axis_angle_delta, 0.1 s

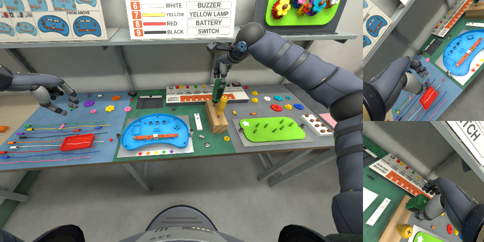R 647 -172 228, 0 0 -100, 100 8 0, 66, tips 15 6 124, 21 88 125, 4 87 125, -12 88 121, -27 90 109. L 420 360 268, 0 0 -100, -97 25 0, 19, tips 15 -30 124, 24 -64 126, 7 -63 126, -10 -40 66, -22 -39 60. Base. Head 0 49. Camera 128 0 536, 66 0 -75, 0 -100 0

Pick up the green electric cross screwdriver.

right position: 0.0 -0.1 -2.0; rotation: 0.97 -0.13 0.23 0.1; gripper: 6.6; thumb: 0.0 0.0 0.0; index: 0.0 0.0 0.0; middle: 0.0 0.0 0.0; ring: 0.0 0.0 0.0; little: 0.0 0.0 0.0
left position: 0.0 0.0 0.0; gripper: 1.9; thumb: 0.0 0.1 0.0; index: 0.0 0.0 0.0; middle: 0.0 -0.1 0.0; ring: 0.0 0.0 -0.1; little: 0.0 0.0 0.0
base: 0.0 0.0 0.0
head: 0.1 -0.2
